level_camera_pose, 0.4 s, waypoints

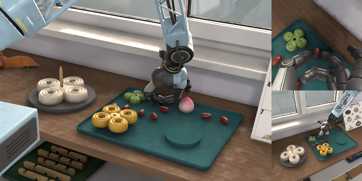R 108 686 1412, -12 87 48, 97 0 24, 29, tips 0 -29 177, 30 103 168, 0 23 180, -30 -25 119. Camera 716, 1 42 91, 100 -2 0
R527671603488587548597500524029t500500500i500500500m500500500r500500500

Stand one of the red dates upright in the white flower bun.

R527671603488587548597500524020t500504501i500505498m500495500
